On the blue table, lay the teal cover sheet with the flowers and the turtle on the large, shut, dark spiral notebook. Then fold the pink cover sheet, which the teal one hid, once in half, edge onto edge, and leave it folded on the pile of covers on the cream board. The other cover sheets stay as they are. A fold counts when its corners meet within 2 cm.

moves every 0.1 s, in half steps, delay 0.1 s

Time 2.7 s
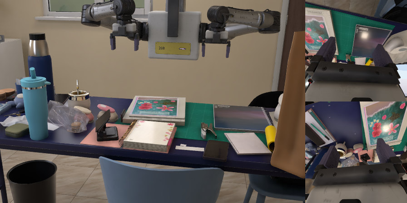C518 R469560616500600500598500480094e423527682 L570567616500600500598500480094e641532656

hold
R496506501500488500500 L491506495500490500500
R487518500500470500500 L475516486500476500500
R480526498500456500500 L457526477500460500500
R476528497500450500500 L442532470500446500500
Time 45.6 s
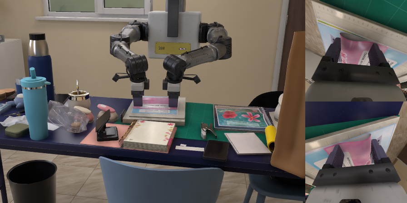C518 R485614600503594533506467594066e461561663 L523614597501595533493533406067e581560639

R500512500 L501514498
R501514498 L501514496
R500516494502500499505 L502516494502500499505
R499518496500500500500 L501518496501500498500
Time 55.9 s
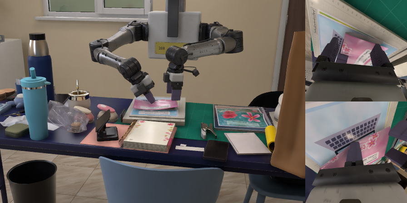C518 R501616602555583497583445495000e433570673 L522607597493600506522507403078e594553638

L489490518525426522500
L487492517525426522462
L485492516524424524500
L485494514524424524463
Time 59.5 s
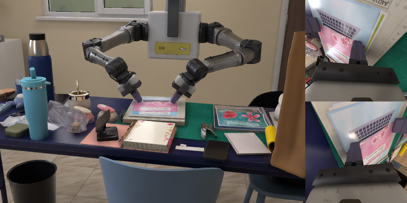C518 R486616605556583496583444495000e423570679 L523616603444583503583556494000e618565643

R492496506 L509498505e506494502
Le502494501
L502500499
hold
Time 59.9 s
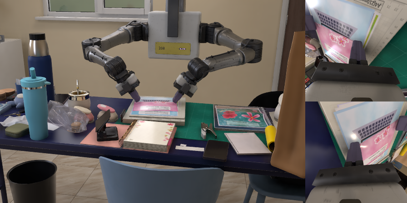C518 R484615606555584496583445494000e422569680 L525615603445584504584555494000e619564643

hold
hold
hold
L501502498
hold
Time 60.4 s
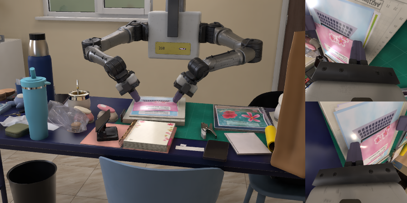C518 R484615606555584497584445494000e422569680 L525615603446584504584554494000e619564643

hold
hold
R494480505500500500513 L508480502500500500513
R486458511499500502539 L516458509500500500539
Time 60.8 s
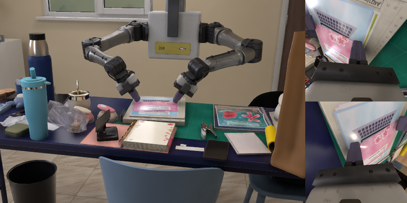C518 R484615606555584497584445494000e422569680 L525615603446584504584554494000e619564643

R474440524500500506500 L525440520500500494500
R468432539500500513540 L534432533500500487540
R465430548501500517540e458444529 L540430543499500483540
R464434550503500520540e462444531 L542434548499500481540
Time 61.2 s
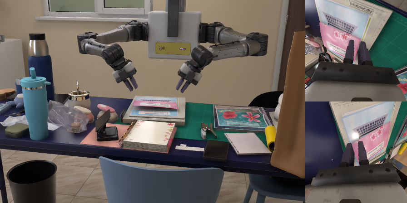C518 R479602612549587496587451494018e416562684 L531602608451587503587549494018e625557645

R469442547503500518540e470452525 L538442542499500481540
R474452540502498515540 L533452537501500484540
R478462533502498513540 L525462528500500485540e516462511
R484470525501500511540 L519468522501500490540
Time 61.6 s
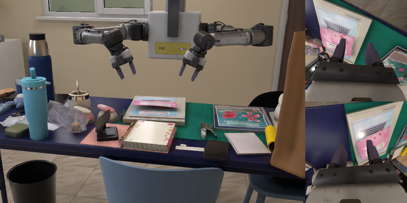C518 R472590622538593497592462494054e409552690 L539590617462593502592538494054e632547648

R492484512501500504535 L511484514502502494535
hold
R500500500502500501500 L500500500500500500500
hold
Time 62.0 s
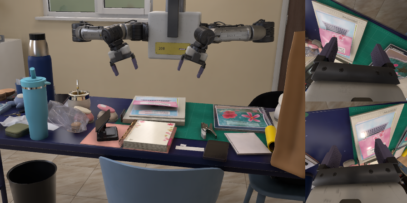C518 R471587624534594498594466493094e407549691 L541587619466594503594534494094e633542649

hold
hold
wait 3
R506508485496474507500 L491508487495524494500
R513518469490448512500e538498461 L481516473491548487500
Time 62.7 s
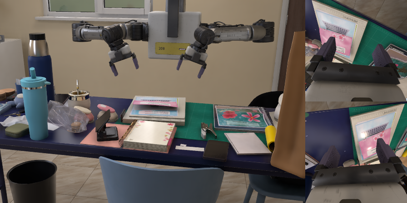C518 R471587624534594499594466495094e407549691 L541587619466594503594534492094e633542649

R519522458489432518500 L471522462486564483500
R518522453488424519500 L468524459484572483500
R520524452488422519500 L470526460485576481500e424502476
R520524452486422521500 L470524460485576481500e423496479
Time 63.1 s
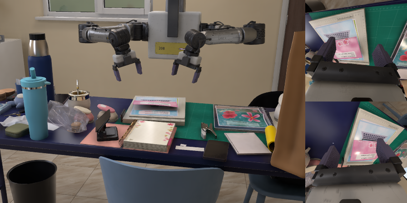C518 R475592615520598505586480547094e418549682 L535592611480598507581520445094e620544643

R520524454486420521500 L472524461485576481500
R517526455488422519500 L472526461485576481500
R521532458489428516500e552508472 L471532462487568486500
R521538463491438510500e547508476 L472536467492558493500
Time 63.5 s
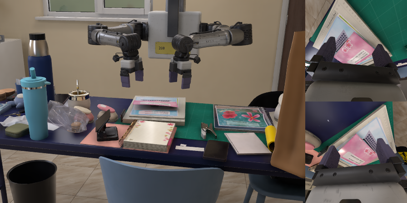C518 R479597605504600503547496588094e431550673 L529597603497600503539504408094e604545640

R522542469494448505500 L477540472495548496500
R520540475498458501500 L480540477498540499500
R516532482500466500500 L484532485500532500500
R512526487500474500500 L489526488500524500500
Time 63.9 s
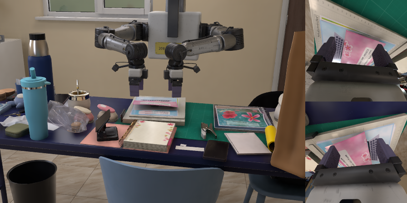C518 R483605598500600501512499599094e440553668 L524606597500600501505501400094e594550638

R506514493 L493514494498514501500
R502504499498496499500
hold
hold
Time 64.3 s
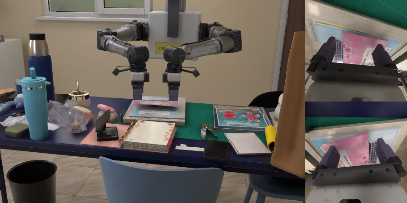C518 R484608597500600500503500600094e443555667 L522608596500600500496500400094e592552638

hold
hold
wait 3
R500516494 L500514494e496500501
R499532489498500501500 L499530489498500499500
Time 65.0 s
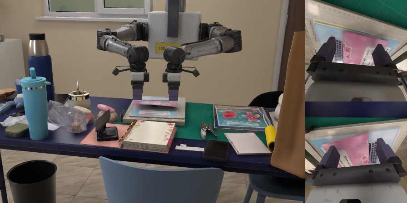C518 R484608597501600500503500600094e443555667 L522608596500600500497500400094e592552638

R500538492 L500536492
R501534498 L501534498
R500528500 L500530500
R500524500 L500524500
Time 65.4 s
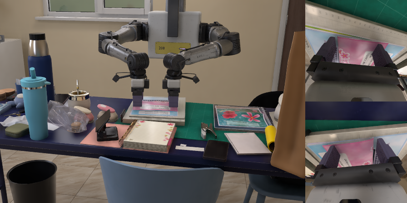C518 R484616596500600499503501600094e445559667 L522616594500600499497499400094e590555638

R500518500 L500518500
R500516500 L500516500
R501516502500500500494 L501518502500500500494
hold
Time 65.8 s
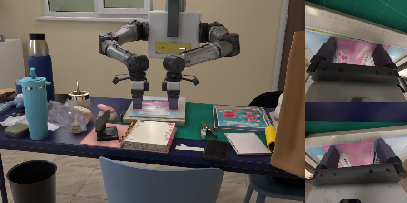C518 R484617595500600499503501600094e445561667 L522617594500600499497499400094e590557638

hold
R501518504 L501518504
hold
hold
R500516506500500500492 L500518506500500500490
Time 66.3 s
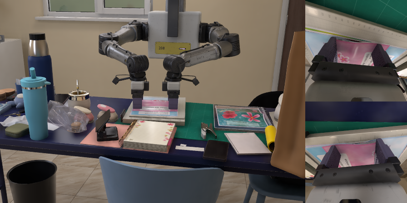C518 R484617595500600499503501600090e445561667 L522617594500600499497499400090e590557638

R502516509 L502518509500500500490
R501518511500500500490 L501518511500500500491
R500518513500500500490 L502518513
R502518515500500500490 L502518515500500500490
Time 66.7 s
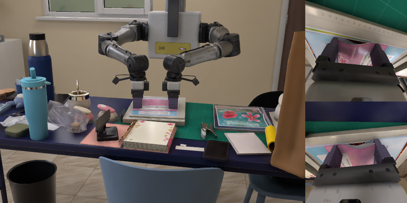C518 R484617595501600499503501600077e445561667 L522617594499600499497499400081e590557638

R502518515 L501518517
R502516515499500502494 L503518518
R502518515 L501518517501500498490
R502518515 L501518517
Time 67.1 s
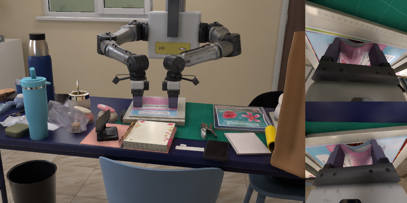C518 R484617597500600499503501600066e443561668 L522617595499600499497499400072e591557638

R501518517 L502518515
R501518519 L501518517
hold
L502518515500500500497
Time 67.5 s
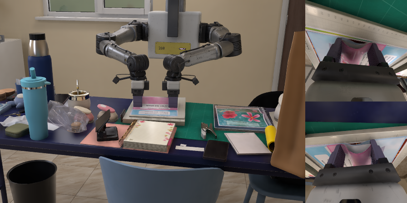C518 R484617598500600498503502600064e442561668 L522617596500600499497499400066e592557638

L502518513500500500496
hold
R502504509500500500500 L502504509
hold
